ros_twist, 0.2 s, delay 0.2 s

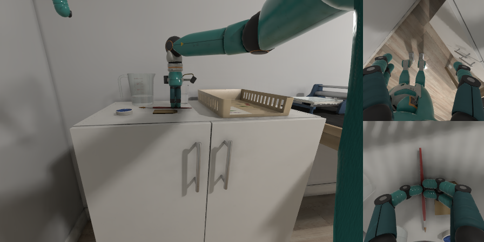R 542 -541 804, 0 -1 -100, -62 79 0, 0, tips 0 -11 130, 12 7 131, -12 7 131. L 433 -93 1030, 0 -2 -100, 1 -100 2, 126, tips 0 72 146, 12 -71 147, -12 -71 147. Camera 150 -74 935, 59 -76 -29, -79 -61 0

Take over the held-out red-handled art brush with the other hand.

right_twist: {linear: {x: -0.002, y: 0.016, z: 0.097}, angular: {x: 0.13, y: 0.09, z: -0.11}}
right_gripper: {position: 0.000}
right_thumb: {thumb_x: 0.000, thumb_y: 0.000, thumb_z: 0.000}
right_index: {index_x: 0.000, index_y: 0.000, index_z: 0.000}
right_middle: {middle_x: 0.000, middle_y: 0.000, middle_z: 0.000}
left_twist: {linear: {x: 0.087, y: -0.172, z: -0.021}, angular: {x: -0.57, y: -0.13, z: 0.21}}
left_gripper: {position: 0.094}
left_thumb: {thumb_x: 0.000, thumb_y: -0.016, thumb_z: 0.000}
left_index: {index_x: 0.000, index_y: 0.039, index_z: 0.000}
left_middle: {middle_x: 0.000, middle_y: 0.039, middle_z: 0.000}
